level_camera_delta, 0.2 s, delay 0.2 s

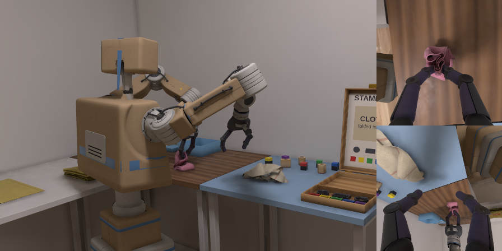R 166 364 1629, -14 91 40, -94 0 -33, 70, tips 0 -43 146, 0 43 147. L -39 449 1903, -25 94 25, 70 0 72, 0, tips 0 7 148, 0 -9 148. Base. Camera 521, -1 16 99, 100 5 0

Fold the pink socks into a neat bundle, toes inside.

R500500500500500500500i500499500 L510505491506505507499t500491496i500512495 B500500500
